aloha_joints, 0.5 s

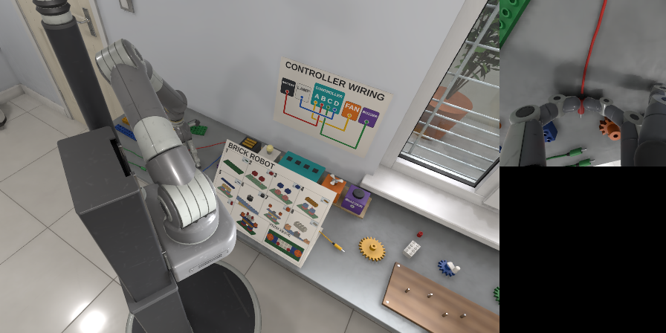R joints -96 55 -30 100 32 43 120, 221 531 5, 0 0 -100, 0 -100 0, 3, tips 0 -16 157, 30 119 162, 0 11 159, -30 118 162. Torso joints 732. Base. Camera -70 -451 992, 39 56 -73, 85 -52 5
[-1.673, 0.967, -0.518, 1.739, 0.559, 0.747, 2.096, 0.02, 0.000, -0.016, 0.157, 0.030, 0.119, 0.162, 0.000, 0.011, 0.159, -0.030, 0.118, 0.162, 0.732, 0.000, 0.000, 0.000]

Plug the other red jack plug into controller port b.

[-1.683, 0.937, -0.535, 1.749, 0.536, 0.770, 2.099, 0.00, 0.000, 0.000, 0.147, 0.030, 0.106, 0.172, 0.000, -0.015, 0.141, -0.030, 0.109, 0.170, 0.732, 0.000, 0.000, 0.000]
